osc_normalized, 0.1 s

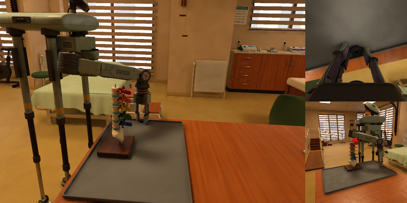R 598 -82 30, 0 0 -100, -99 10 0, 36. Base. Camera 961 -1135 501, -26 91 -32, 96 28 2

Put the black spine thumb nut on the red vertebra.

[0.000, 0.000, -0.006, 0.000, 0.000, 0.000, 0.70, 0.000, 0.000, 0.000]
